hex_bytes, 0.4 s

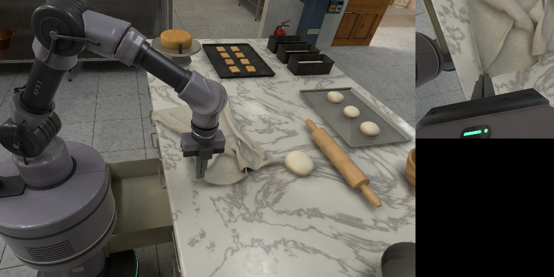R 30 596 532, 0 100 0, 97 0 25, 2. Camera 1533, 6 65 76, 100 -9 0

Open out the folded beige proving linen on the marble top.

7A77BC7A479C7E5800FCC
